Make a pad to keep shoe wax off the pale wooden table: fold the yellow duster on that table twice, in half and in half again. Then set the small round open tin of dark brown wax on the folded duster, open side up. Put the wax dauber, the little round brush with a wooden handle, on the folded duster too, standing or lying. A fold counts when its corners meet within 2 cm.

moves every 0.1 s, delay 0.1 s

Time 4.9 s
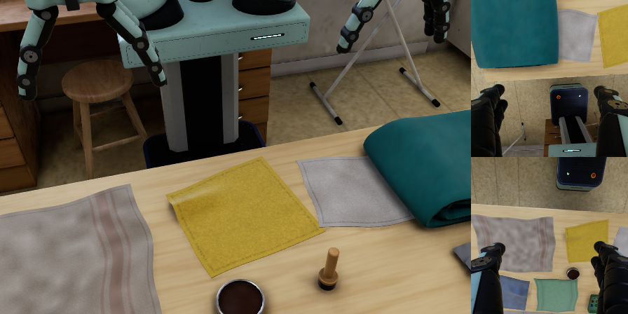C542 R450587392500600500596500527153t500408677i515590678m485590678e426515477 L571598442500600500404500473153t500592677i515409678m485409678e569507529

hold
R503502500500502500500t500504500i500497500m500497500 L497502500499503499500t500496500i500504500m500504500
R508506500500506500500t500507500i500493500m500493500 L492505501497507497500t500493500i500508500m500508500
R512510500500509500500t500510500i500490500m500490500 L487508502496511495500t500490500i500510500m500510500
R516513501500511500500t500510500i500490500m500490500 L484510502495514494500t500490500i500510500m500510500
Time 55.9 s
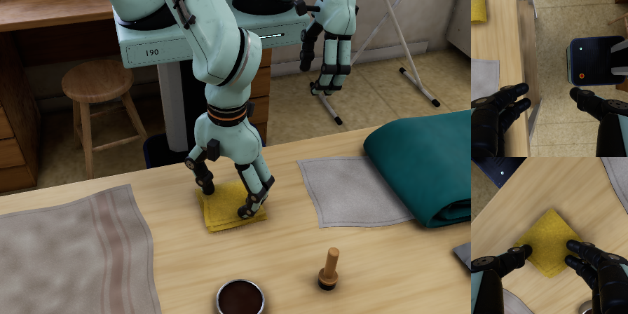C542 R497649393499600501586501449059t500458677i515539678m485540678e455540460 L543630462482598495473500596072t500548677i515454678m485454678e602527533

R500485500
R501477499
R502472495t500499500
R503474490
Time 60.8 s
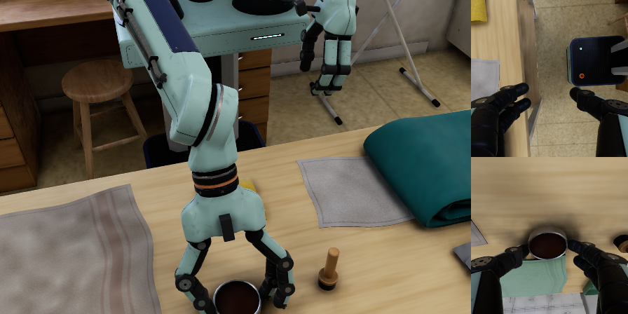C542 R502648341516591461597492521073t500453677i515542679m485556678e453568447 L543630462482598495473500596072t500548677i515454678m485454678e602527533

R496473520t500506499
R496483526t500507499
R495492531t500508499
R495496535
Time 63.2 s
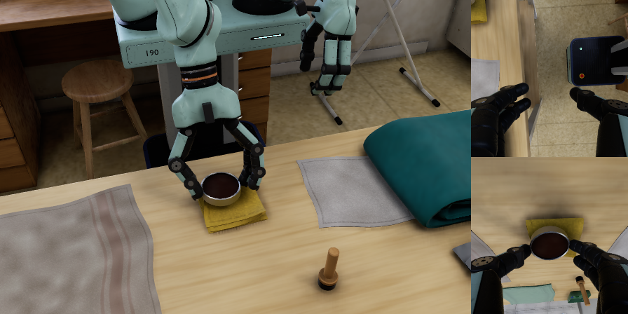C542 R494645395516591461597492521071t500456677i515544679m485556678e445520473 L543630462482598495473500596072t500548677i515454678m485454678e602527533

R500509498
R500506499
hold
hold
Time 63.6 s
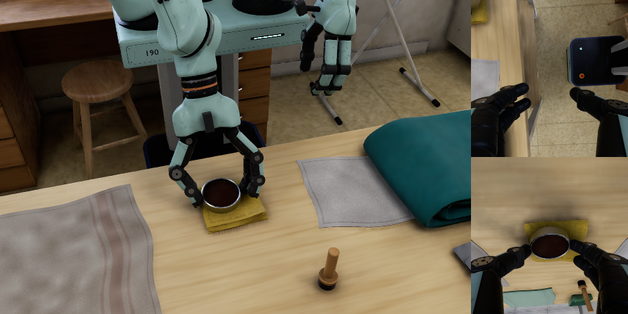C542 R494647394516591461597492521071t500457676i515544679m485556678e446521472 L543630462482598495473500596072t500548677i515454678m485454678e602527533

hold
R500502500t500503500i500495500
Rt500501500i500499500
Rt500499500i500501500
Rm500501500
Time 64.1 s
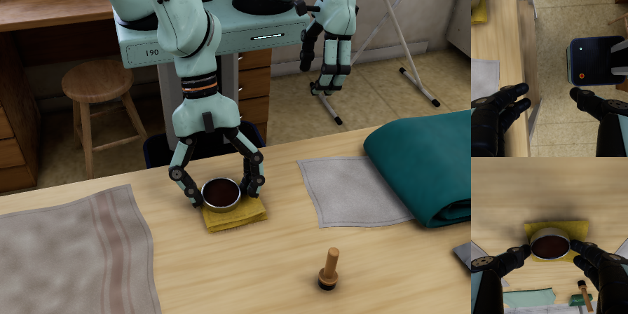C542 R494648394516591461597492521072t500456677i515546680m485556678e446522472 L543630462482598495473500596072t500548677i515454678m485454678e602527533

Rt500499500i500501500m500502500
Rt500499500m500503500
Rt500495500i500505500m500505500
Rt500489500i500510499m500506500
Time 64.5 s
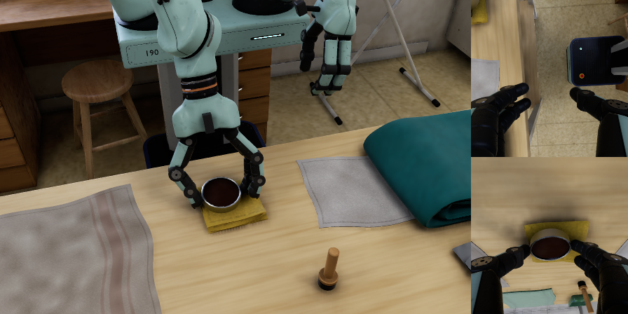C542 R494648394516591461597492521077t500454677i515547680m485559678e446522472 L543630462482598495473500596072t500548677i515454678m485454678e602527533

Ri500511498m500504500
Rt500494500i500506499m500501500
Ri500500499m500499500
Ri500498500m500498500
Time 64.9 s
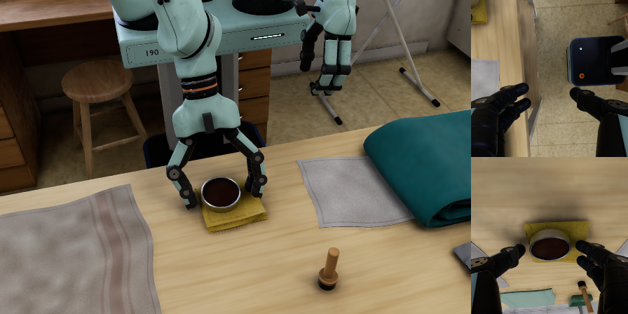C542 R494648394516591461597492521090t500445677i515554678m485561678e446522472 L543630462482598495473500596072t500548677i515454678m485454678e602527533

Ri500498500m500497500
Rm500497500
Rm500497500
R500495500t500503500i500497500
R500485500t500506500i500494500m500495500
R500475500t500509500i500491500m500492500
R500469500t500511500i500489500m500489500
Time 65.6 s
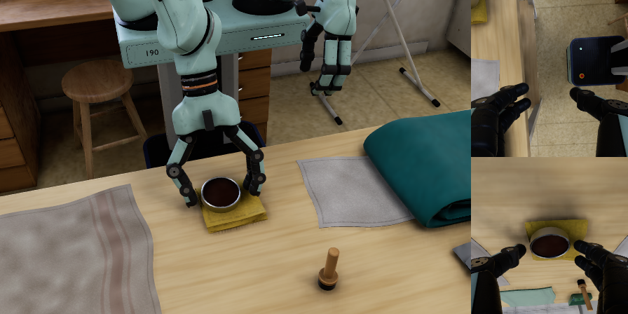C542 R494645394516591461597492521085t500447677i515552678m485558678e445520473 L543630462482598495473500596072t500548677i515454678m485454678e602527533

R504469496t500511500i500488500m500489500
R512475488t500512500i500488500m500489500
R520481479t500505500i500495500m500488500
R527485472499498501500t500505500i500495500m500488500
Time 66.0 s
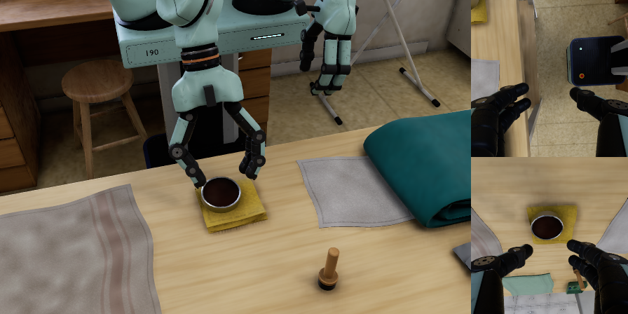C542 R496633392516591461597492521059t500461677i515538678m485545678e441517476 L542630462482598495473500596072t500548677i515454678m485454678e602527533

R532487468498495501500i500498500m500499500
R535492466497492501500t500507499i500494499m500499499
R536496464496490501500t500502500i500498500m500498500
R536499464496489501500t500502500m500497500
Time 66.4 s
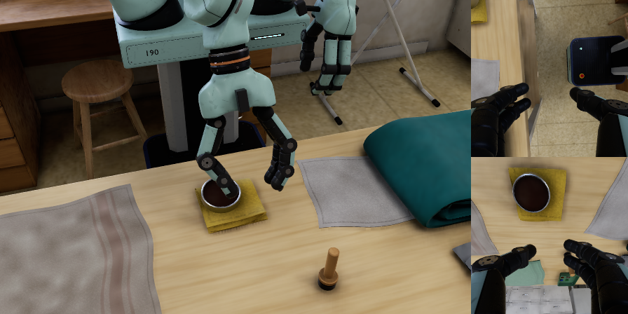C542 R511627377518590460595494530046t500467676i515533678m485538678e449529466 L543630462482598495473500596072t500548677i515454678m485454678e602527533

R536500465496489500500t500505499i500496500m500494500
R533501467496490500500t500499500i500500501m500497500
R529501471496491500500i500501500
R524501476497493500500i500502500
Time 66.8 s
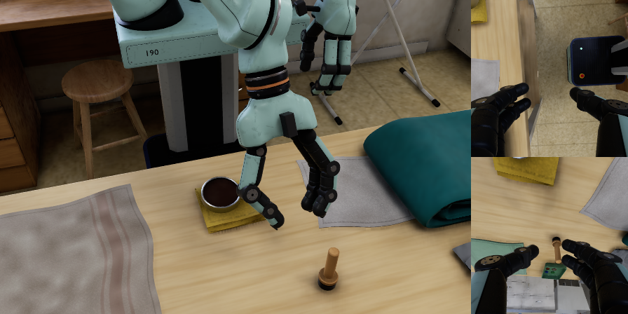C542 R525628362523589460590497544041t500469676i515531678m485533678e458546458 L543630462482598495473500596072t500548677i515454678m485454678e602527533

R517500482497495500500
R509500491t500499500
hold
hold
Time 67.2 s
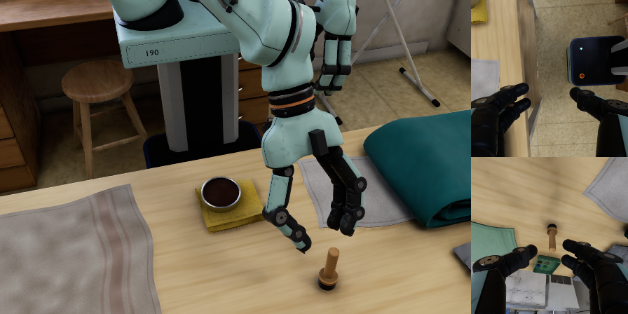C542 R531628356525588459587499550044t500467676i515533678m485533678e462553456 L543630462482598495473500596072t500548677i515454678m485454678e602527533

hold
R502507496
R504513494
R505517493
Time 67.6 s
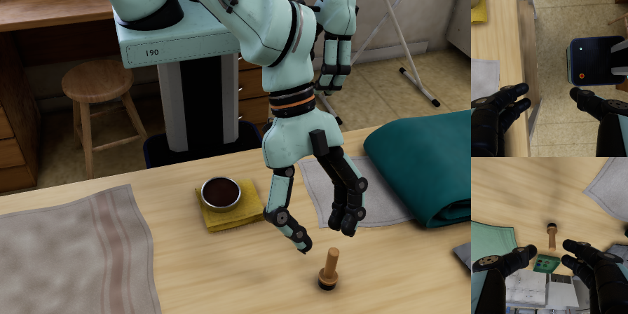C542 R532628356525587458587499550044t500466676i515533678m485533678e462554455 L543630462482598495473500596072t500548677i515454678m485454678e602527533

R504515492
R504515493
R504514493
R503509496
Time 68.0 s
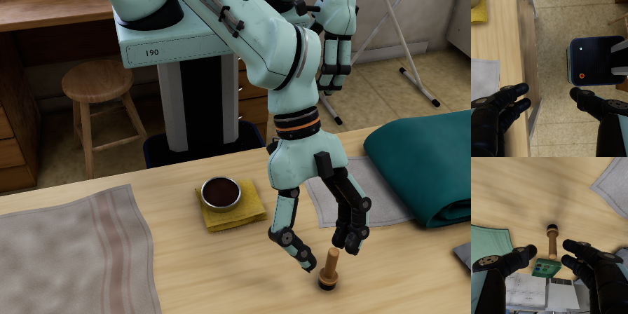C542 R534635353525587459587499550044t500466676i515533678m485533678e465562453 L543630462482598495473500596072t500548677i515454678m485454678e602527533

hold
hold
R500499500
Rt500501500i500498500m500499500
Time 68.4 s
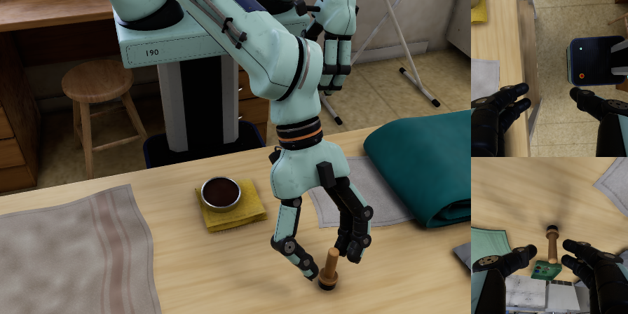C542 R534637351525587458587499550044t500466676i515533678m485533678e467565453 L543630462482598495473500596072t500548677i515454678m485454678e602527533

Rt500505500i500495500m500495500
Ri500495500
Rt500505500i500495500m500495500
Rt500504500i500495500m500495500
Rt500504500i500495500m500495500
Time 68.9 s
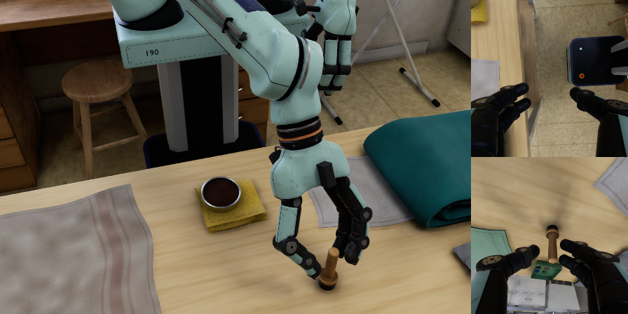C542 R534638352525587458587499550032t500472676i515526678m485527678e467565453 L543630462482598495473500596072t500548677i515454678m485454678e602527533

Rt500504500i500495500m500495500
Rt500504500i500495500m500495500
Rt500504500i500495500m500495500
Rt500504500i500495500m500495500
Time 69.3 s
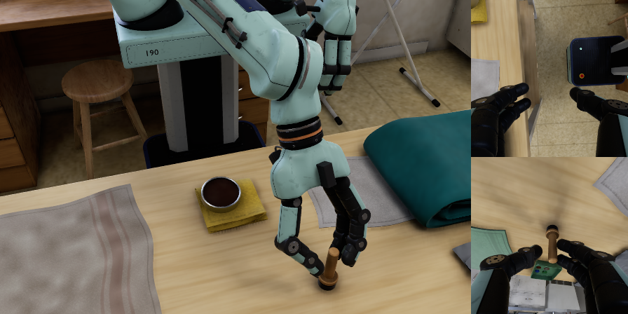C542 R534637352525587458587499550021t500477676i515520678m485521678e467565453 L543630462482598495473500596072t500548677i515454678m485454678e602527533

Rt500504500i500495500m500495500
Rt500504500i500495500m500495500
Rt500504500i500495500m500495500
Rt500504500i500495500m500495500
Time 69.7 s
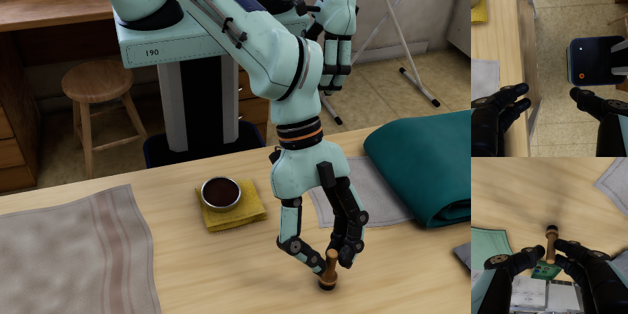C542 R534637352525587458587499550012t500481676i515516678m485516678e467565453 L543630462482598495473500596072t500548677i515454678m485454678e602527533

Rt500504500i500494500m500495500
Rt500499500i500499500m500495500
Rt500502499i500498499m500498499
Rt500507497i500495497m500495497
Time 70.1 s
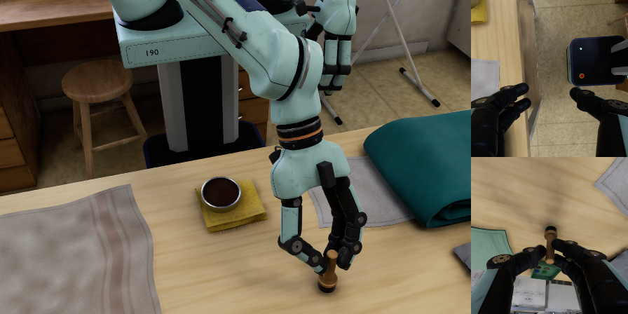C542 R534637352525587458587499550008t500482677i515512678m485512679e467565453 L543630462482598495473500596072t500548677i515454678m485454678e602527533

Rt500512495i500492496m500493496
Rt500510496i500494497m500494497
Rm500493498
Rm500493497
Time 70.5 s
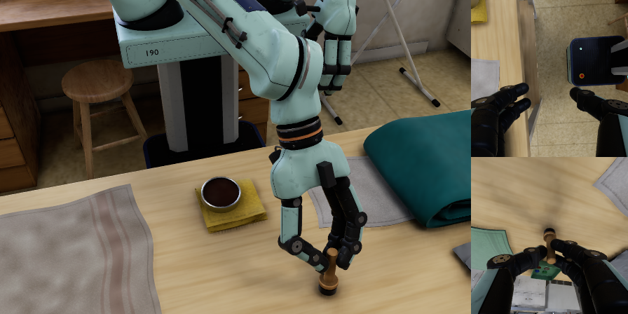C542 R534637352525587458587499550004t500485675i515511677m485512678e467565453 L543630462482598495473500596072t500548677i515454678m485454678e602527533

Ri500494498
Rm500492497
Rt500509497
R500498500
R498488504
R495477508t500509496i500493497m500491496
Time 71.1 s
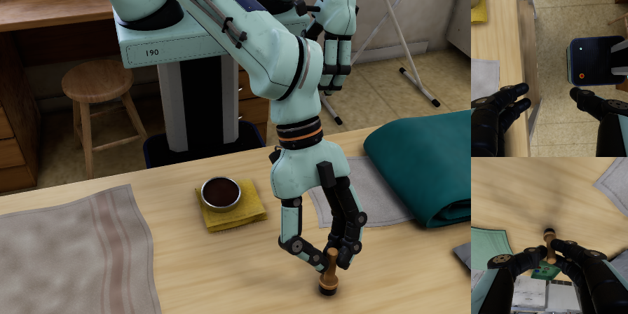C542 R534637352525587459587499550001t500487675i515510677m485511677e466563453 L543630462482598495473500596072t500548677i515454678m485454678e602527533

R490473515501500501500
R485479520502500502500
R479488527504499502500
R474495533505500502500
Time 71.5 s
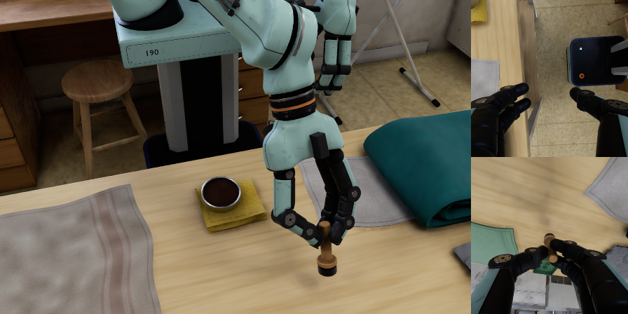C542 R529627359524588459587499550000t500487675i515510677m485511677e459547457 L543630462482598495473500596072t500548677i515454678m485454678e602527533

R470498536505500503500
R469499538506500503500
R468500538507500503500
R468500537506500504500
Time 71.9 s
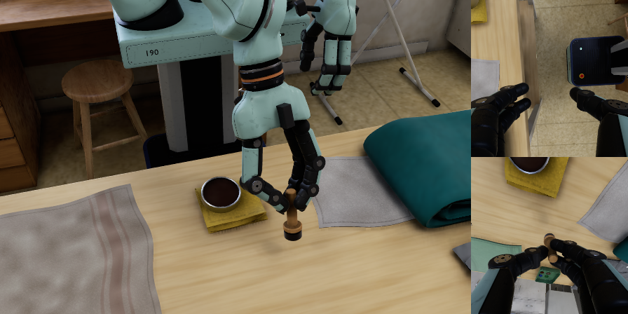C542 R517627374521592466587499550000t500487675i515510677m485511677e447532463 L543630462482598495473500596072t500548677i515454678m485454678e602527533

R473500533505500504500
R480500526505500503500
R488500515
hold
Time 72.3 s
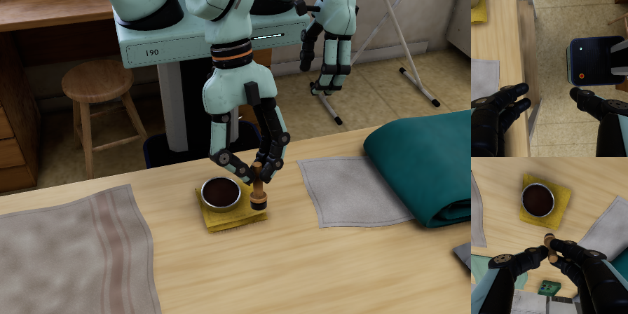C542 R507627386518594471587499550000t500487675i515510677m485511677e442525468 L543630462482598495473500596072t500548677i515454678m485454678e602527533

R500500501
hold
R500500500501500500500
R501503499504500501500
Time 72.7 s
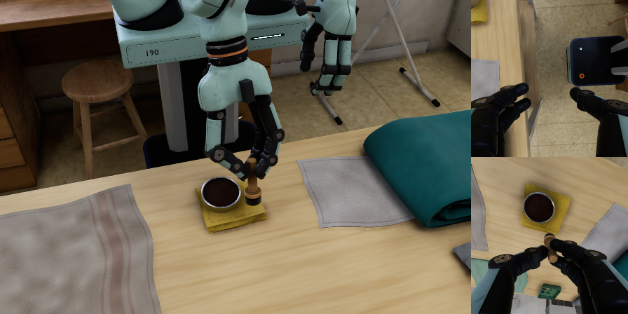C542 R506627388517595472587499550000t500487675i515510677m485511677e441525468 L543630462482598495473500596072t500548677i515454678m485454678e602527533

R501507499509500502500
R502510499512500503500
R501510499512500503500
R501510500509500502500
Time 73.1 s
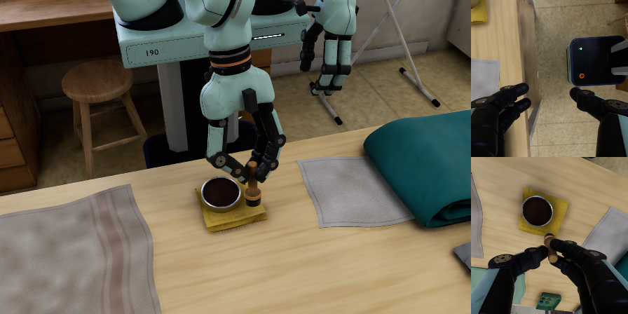C542 R506629388515597483587496549000t500487675i515510677m485511677e443530464 L543630462482598495473500596072t500548677i515454678m485454678e602527533

R501509500505500501500
R500510500
R500511500
R500508500
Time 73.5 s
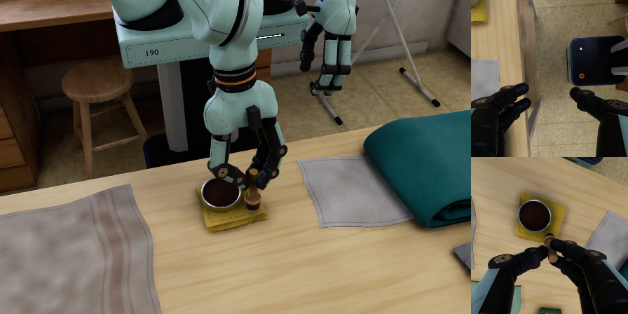C542 R507634388513599492587493549000t500487675i515510677m485511677e446536460 L543630462482598495473500596072t500548677i515454678m485454678e602527533

hold
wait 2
Rt500507497m500494498
R500501500t500500499i500502499m500501499
Rt500489501i500512501m500511501
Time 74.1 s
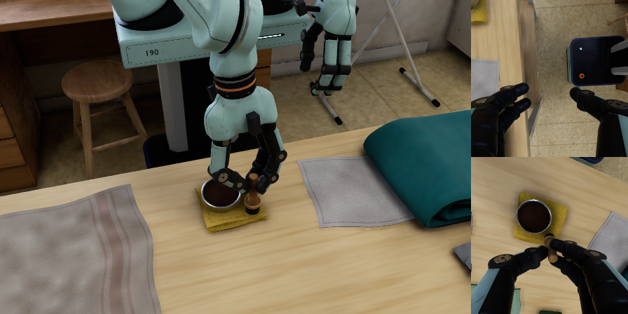C542 R507636388513599492587493549000t500487675i515510677m485511677e446537460 L543630462482598495473500596072t500548677i515454678m485454678e602527533

Rt500485502i500516501m500516501
Rt500485502i500517501m500516501
Rt500492501i500509501m500509501
Rt500497500i500503500m500503500
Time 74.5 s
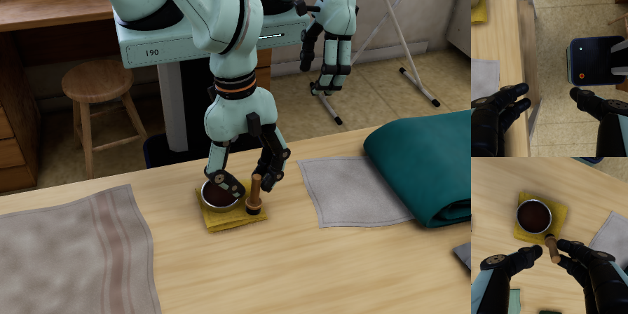C542 R507636388513599492587493549028t500474677i515524678m485524678e446537460 L543630462482598495473500596072t500548677i515454678m485454678e602527533

hold
hold
Rt500497500i500503500m500503500
Rt500494500i500506500m500506500
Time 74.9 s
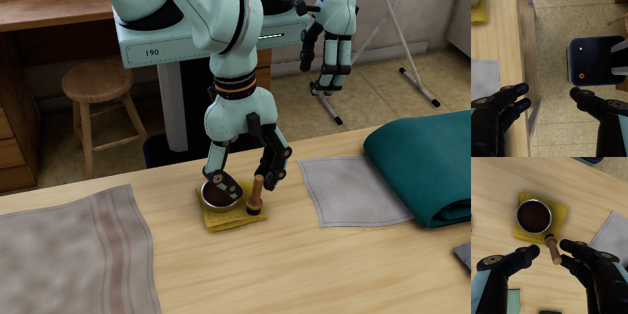C542 R507636388513599492587493549034t500471677i515527678m485527678e446537460 L543630462482598495473500596072t500548677i515454678m485454678e602527533

Rt500492500i500508500m500508500
hold
Rt500497500
hold
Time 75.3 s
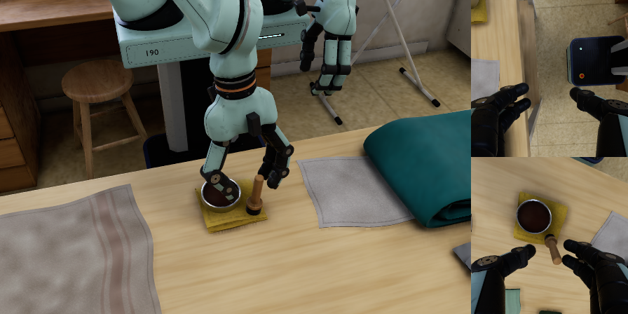C542 R507636388513599492587493549050t500463677i515535678m485535678e446537460 L543630462482598495473500596072t500548677i515454678m485454678e602527533

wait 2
R500485500
R499470500
R499461502
R498462507
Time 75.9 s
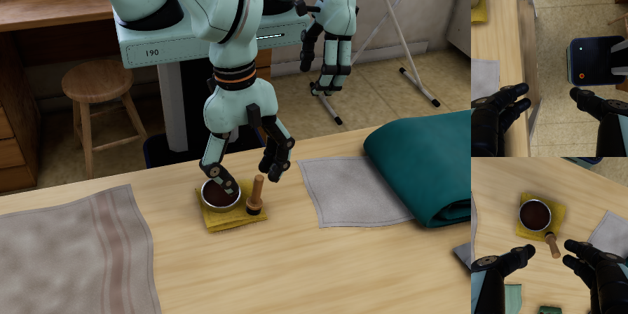C542 R507630388513599491587493549050t500463677i515535678m485536678e446535461 L543630462482598495473500596072t500548677i515454678m485454678e602527533

R495465519
R491470532
R488475541
R488479543
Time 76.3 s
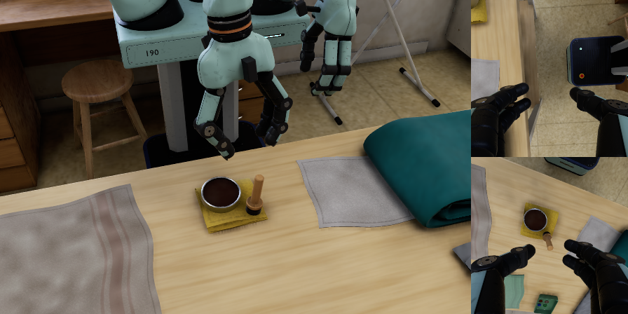C542 R504615395513599491587493549050t500463677i515535678m485536678e441524469 L543630462482598495473500596072t500548677i515454678m485454678e602527533

R490483536
R492487527
R496493515
R499498505
